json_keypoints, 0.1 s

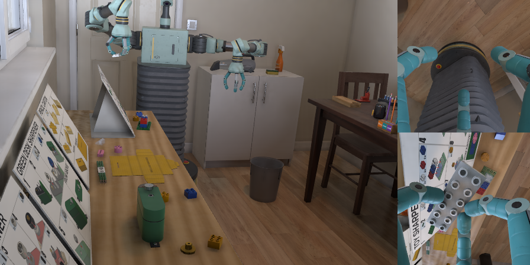R 564 -237 333, -1 0 -100, 18 98 0, 22, tips 0 -34 134, 5 7 132, -12 7 130. L 331 395 156, 0 0 -100, 99 -11 0, 76, tips 0 46 147, 39 -23 147, -40 -23 146. Base. Camera 2674 -160 598, -95 15 -29, 13 99 7
{"right": {"points": [564.6, -236.1, 453.0, 559.9, -257.2, 333.1, 567.5, -215.8, 332.9], "thumb": [0.0, -34.4, 134.3], "index": [4.8, 7.5, 131.7], "middle": [-11.8, 7.4, 129.8]}, "left": {"points": [331.3, 394.6, 275.9, 378.8, 389.6, 155.8, 283.6, 400.2, 156.0], "thumb": [0.0, 46.2, 146.7], "index": [39.3, -22.7, 147.0], "middle": [-39.9, -23.0, 146.3]}, "base": [0.0, 0.0, 0.000]}

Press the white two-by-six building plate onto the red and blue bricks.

{"right": {"points": [568.5, -185.8, 447.9, 565.1, -199.9, 327.9, 569.8, -172.8, 327.8], "thumb": [0.0, -29.2, 132.0], "index": [3.2, 1.2, 128.6], "middle": [-12.3, 6.6, 129.3]}, "left": {"points": [331.5, 394.4, 276.0, 379.2, 389.3, 155.9, 283.4, 400.0, 156.1], "thumb": [0.0, 45.7, 146.7], "index": [39.5, -23.0, 147.0], "middle": [-39.3, -22.5, 147.0]}}
